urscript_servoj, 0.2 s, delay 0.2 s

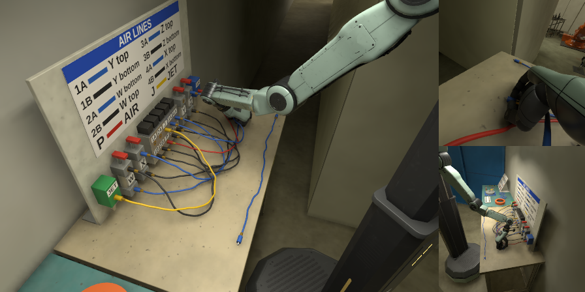R joints -19 30 46 -38 -91 156, 646 20 -1, 40 -19 -90, -54 -84 -7, 0, tips 23 43 128, 25 68 130, 8 52 81, -13 48 73. Torso joints 794. Base. Camera -246 604 762, 66 -36 -66, -48 -88 0
servoj([-0.3232, 0.5162, 0.8087, -0.6674, -1.5949, 2.7175])
rq_move(255)
set_thumb([0.023, 0.043, 0.128])
set_index([0.025, 0.068, 0.130])
set_middle([0.008, 0.052, 0.081])
set_ring([-0.013, 0.048, 0.073])
set_torso([0.794])
set_base([0.000, 0.000, 0.0000])

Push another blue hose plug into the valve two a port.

servoj([-0.3173, 0.3589, 1.1807, -0.6848, -1.7199, 2.5202])
set_thumb([0.024, 0.059, 0.120])
set_index([0.027, 0.052, 0.121])
set_middle([0.008, 0.053, 0.075])
set_ring([-0.014, 0.050, 0.068])
set_base([0.000, 0.000, -0.0001])
